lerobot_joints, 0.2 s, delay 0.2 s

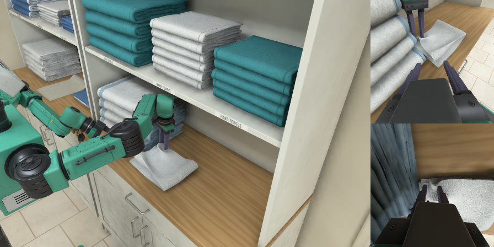R joints 98 18 -104 63 107 -74 52, 592 -79 46, 5 17 -99, -16 -97 -17, 26. L joints 86 64 -115 141 15 -35 66, 437 7 77, 55 -60 -58, -73 -68 0, 60. Torso joints 679. Camera -37 -865 810, 58 60 -55, 72 -69 0
{"right_j1.pos": 97.6, "right_j2.pos": 18.3, "right_j3.pos": -103.9, "right_j4.pos": 63.5, "right_j5.pos": 106.8, "right_j6.pos": -74.4, "right_j7.pos": 51.8, "right_grip.pos": 32, "left_j1.pos": 86.2, "left_j2.pos": 64.1, "left_j3.pos": -115.5, "left_j4.pos": 140.7, "left_j5.pos": 15.1, "left_j6.pos": -35.1, "left_j7.pos": 65.9, "left_grip.pos": 75, "t1.pos": 678.6}

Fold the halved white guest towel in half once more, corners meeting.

{"right_j1.pos": 104.1, "right_j2.pos": 24.2, "right_j3.pos": -108.7, "right_j4.pos": 76.0, "right_j5.pos": 103.6, "right_j6.pos": -72.0, "right_j7.pos": 52.5, "right_grip.pos": 45, "left_j1.pos": 86.3, "left_j2.pos": 64.1, "left_j3.pos": -115.5, "left_j4.pos": 140.7, "left_j5.pos": 15.2, "left_j6.pos": -35.2, "left_j7.pos": 65.9, "left_grip.pos": 75, "t1.pos": 678.3}
